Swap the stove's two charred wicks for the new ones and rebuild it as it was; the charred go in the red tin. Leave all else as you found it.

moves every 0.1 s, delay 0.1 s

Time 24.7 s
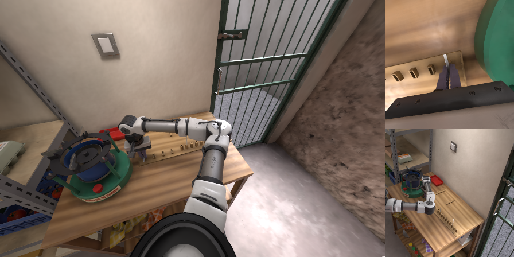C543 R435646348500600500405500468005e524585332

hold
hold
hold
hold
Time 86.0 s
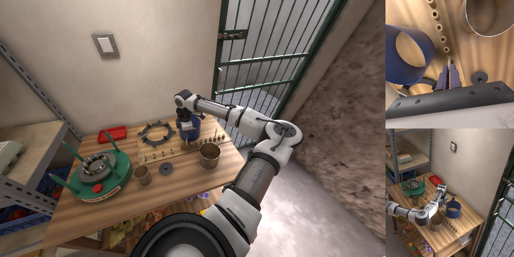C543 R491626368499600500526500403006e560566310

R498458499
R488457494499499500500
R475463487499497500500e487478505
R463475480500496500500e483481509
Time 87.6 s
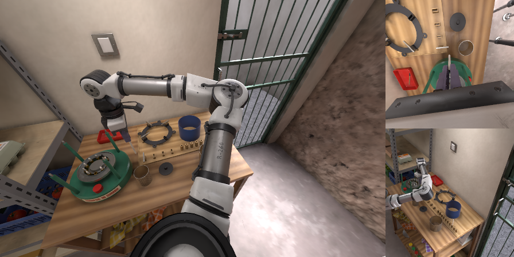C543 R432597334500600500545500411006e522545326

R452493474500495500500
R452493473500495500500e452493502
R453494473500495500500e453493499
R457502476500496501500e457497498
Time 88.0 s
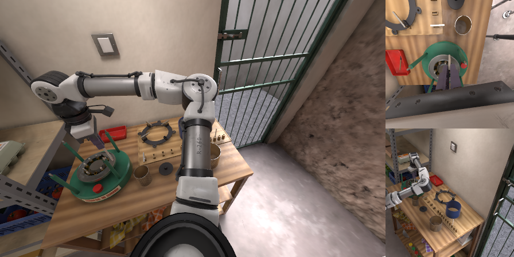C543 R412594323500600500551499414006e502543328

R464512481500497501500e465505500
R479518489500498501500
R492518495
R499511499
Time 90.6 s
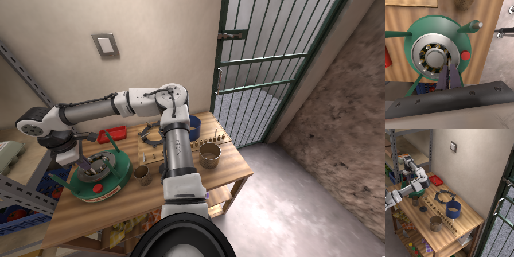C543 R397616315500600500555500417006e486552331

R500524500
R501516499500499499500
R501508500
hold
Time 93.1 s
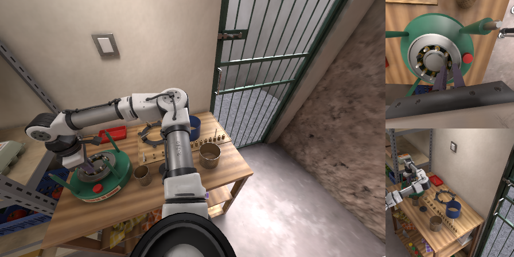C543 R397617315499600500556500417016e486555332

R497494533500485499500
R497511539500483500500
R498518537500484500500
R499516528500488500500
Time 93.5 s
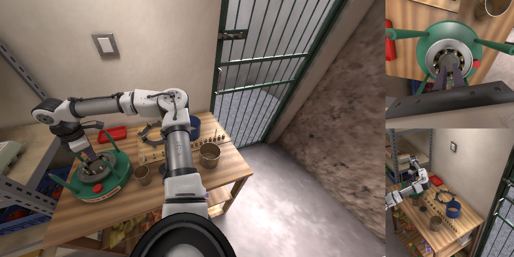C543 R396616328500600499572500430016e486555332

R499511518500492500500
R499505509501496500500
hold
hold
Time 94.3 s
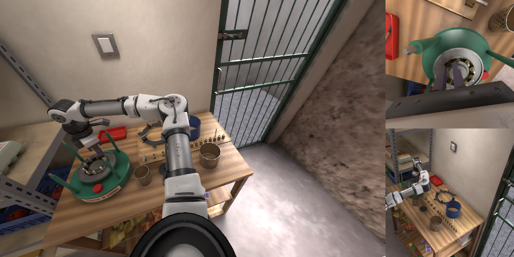C543 R395621335500600500578500438016e486560333

R499515500
R500509500
R500503500
hold
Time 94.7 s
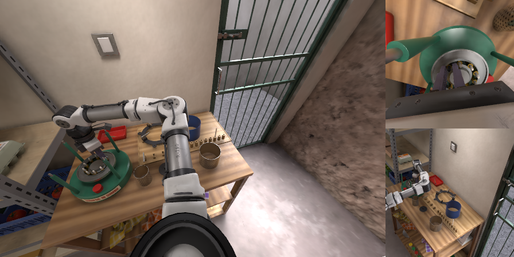C543 R395626335500600500578500438016e485562333

hold
R500500500500499500485
hold
R500500500500500500500
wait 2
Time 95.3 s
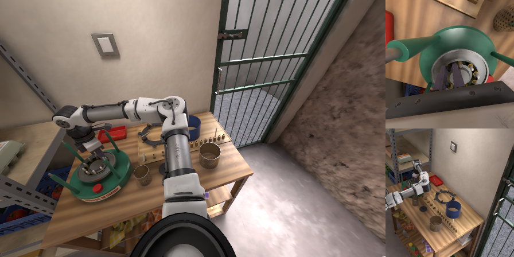C543 R395626335500600500579500438008e485562333

hold
hold
hold
R500491500
R500480500
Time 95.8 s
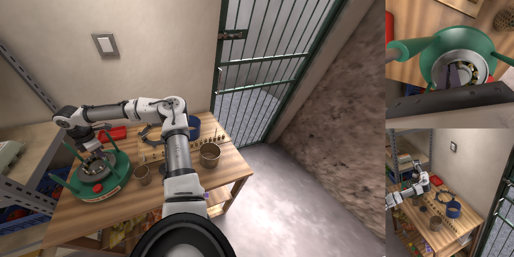C543 R395626335500600500579500438005e485562333

R500464500
R500454500e500478495
R500447500e498473493
R500444501e497473492
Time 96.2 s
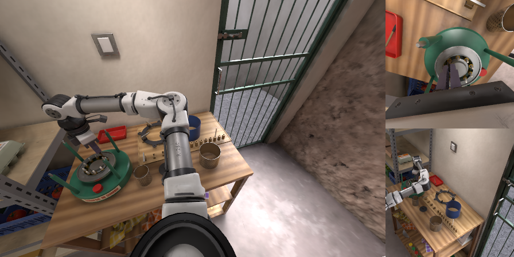C543 R395613335500600500579500438005e485557332

R498445504499502502500e498477492
R497451510498505504500e501482493
R495473518496508508500e506496499
R493496525495511512500e512510505
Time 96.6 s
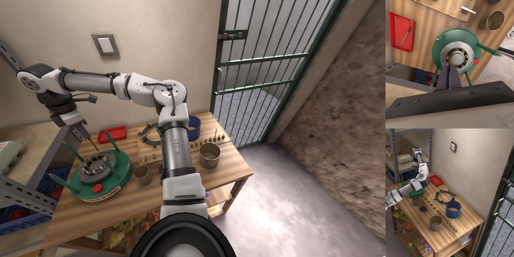C543 R394591337497600499577502436005e485547329

R492514530494512514500e516521509
R492522530494513514500
R492525529494513514500
R492525529494513514500
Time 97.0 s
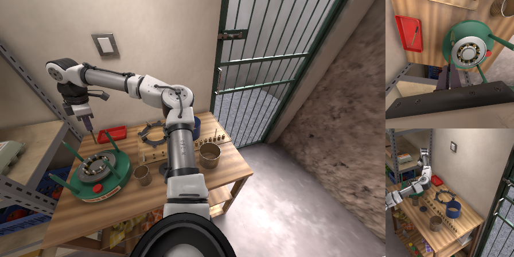C543 R391593348478597492564508424005e490554332

R492524530495512514500
R492523530495512515500e516527505
R492523529494513515500
R493523530494513514500
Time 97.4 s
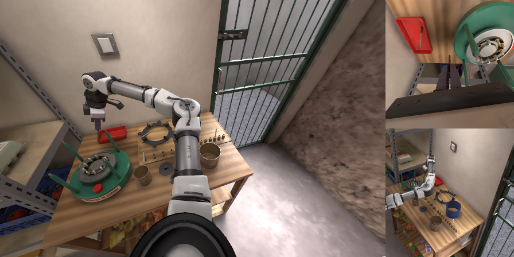C543 R387603360458590490547512413005e496566335

R492524530495513514500
R492523531495513514500
R493522530494513514500
R493522530494512514500e503528499
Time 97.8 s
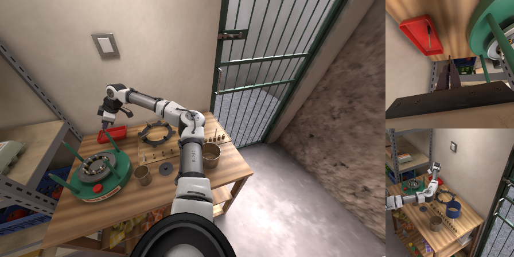C543 R384613373439579492527512404005e499579336

R493523530495512514500
R493522531495513514500
R493522530495513513500
R494519527495511512500
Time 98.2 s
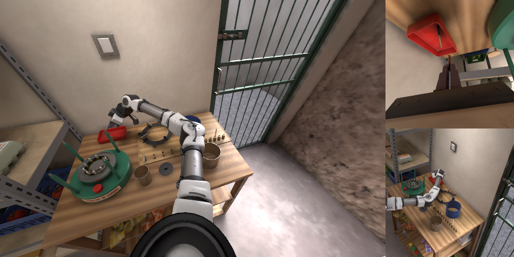C543 R381622386424565499507507400005e500591335

R495515520496508510500
R497510514498506507500
R498504507499503503500
hold
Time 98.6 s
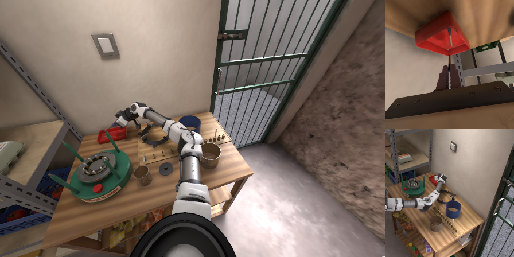C543 R379629395415553505494501400005e497601333

hold
R500500500
R500501500
R499506500
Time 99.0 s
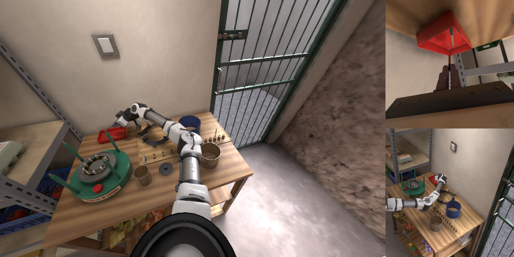C543 R379629396415553506493500400005e497601333

R499512500
R499518500
R499521500
R500517500
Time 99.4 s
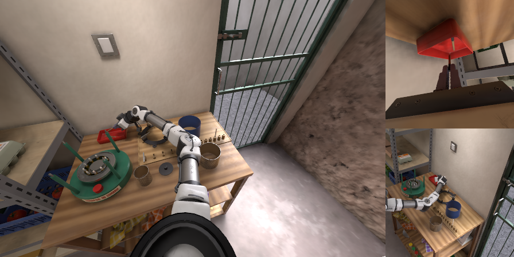C543 R378635396415553506493500400005e496604332

R500511500e500503499
hold
R500501500
hold
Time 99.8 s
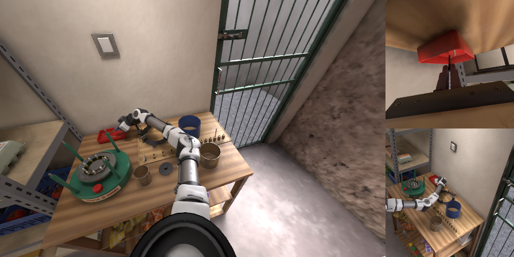C543 R378638396415553506493500400005e495605332

hold
R500500500500500500518
hold
hold
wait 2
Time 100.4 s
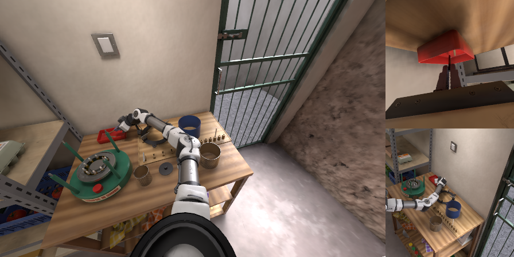C543 R378638396415553506493500400012e495605332

hold
hold
hold
hold
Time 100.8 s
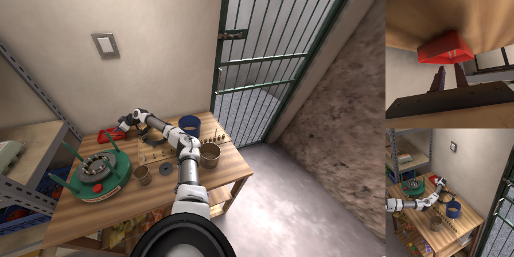C543 R378638396415553506493500400023e495605332

hold
hold
R501492500
R505483500500500499500
R518477499501499497500
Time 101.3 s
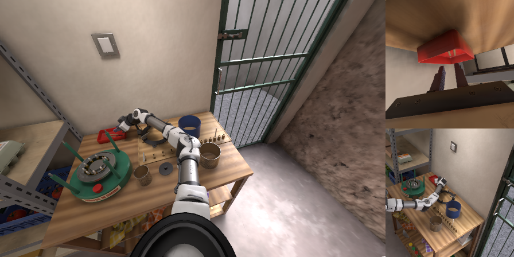C543 R378637396415553506493500400023e496605332

R533478497501497494500
R547484495501496491500e537481502
R554491494501496490500e541481500
R557496494501495489500
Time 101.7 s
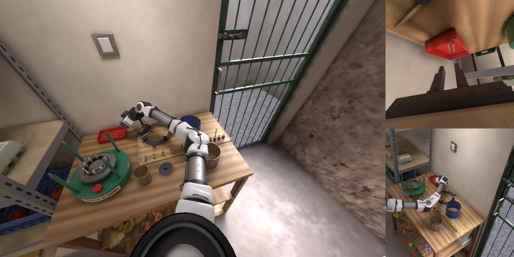C543 R391629394419559504497502400023e506599333

R557497494501495489500
R557496495502495489500e535485494
R558496494501495489500e535483492
R558495494501495489500
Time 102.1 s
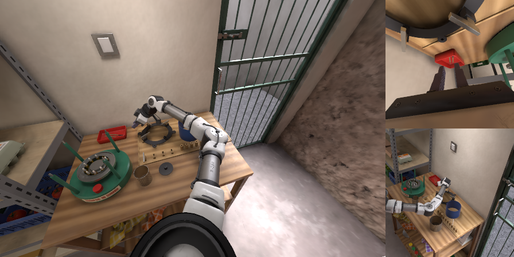C543 R414627392429571501503505400023e523593331

R558496494501495489500
R558496495502495489500
R558496495501495489500e527483489
R557495495501495489500e526480488
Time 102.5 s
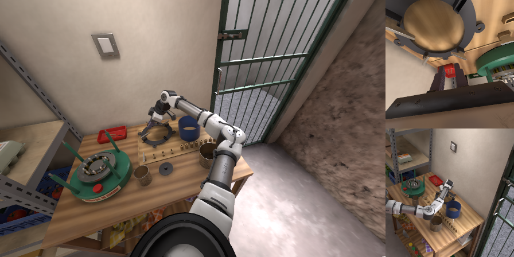C543 R438626390441581499511507401023e536588327

R557495494501495489500
R558495494501495489500
R558495495501495489500
R558495495501495489500e521483485
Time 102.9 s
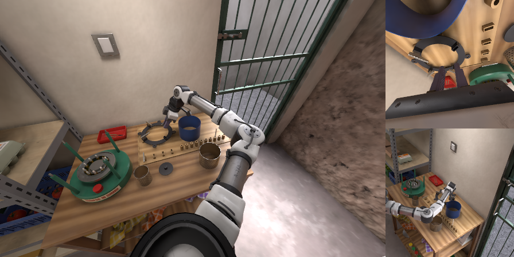C543 R462624388454589497519506402023e547581321

R558495495502495488500e520481485
R558494495502495488500e520484483
R558494494501495489500e518486484
R558495494501495489500e518486482
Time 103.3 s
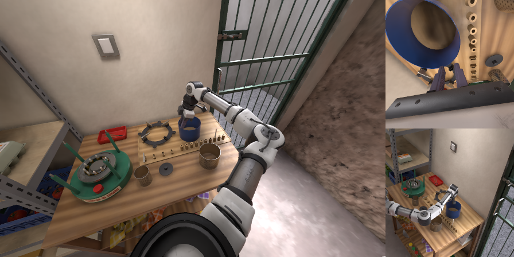C543 R486622386469595497527506404023e556575314

R558494495501495489500e517485481
R557495495501495489500e515486482
R557494495502496489500e514487483
R555494495502496490500e514488482
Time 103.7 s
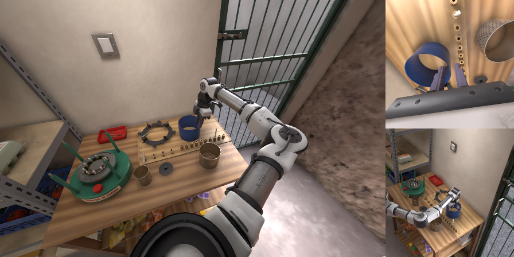C543 R510619384484599497534503406023e564569307

R550495495501496491500
R539496497501497492500
R525497498501498494500
R512498499
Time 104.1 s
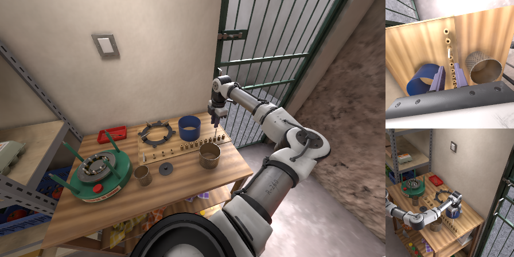C543 R531617382497600499539501408023e569565300

hold
hold
hold
hold
R499506502
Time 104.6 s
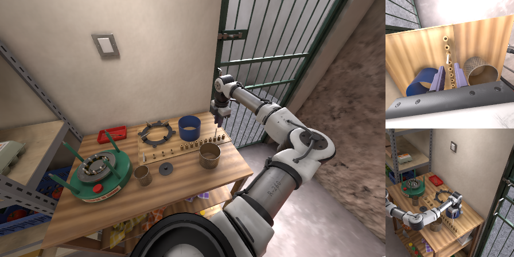C543 R534617382500600500540500408023e569565299

R499513503
R498520503
R499521502e499509504
R499520501e499505503
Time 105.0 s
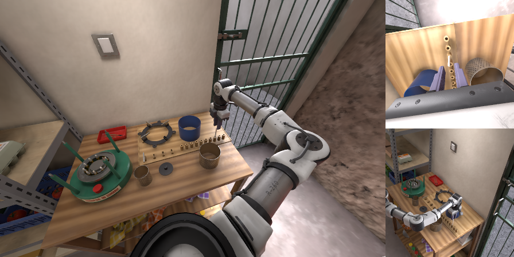C543 R533623383500600500540500408023e569567300

R500515501e500505501
R500508500500499500500
R500503500
R500500500500500500500
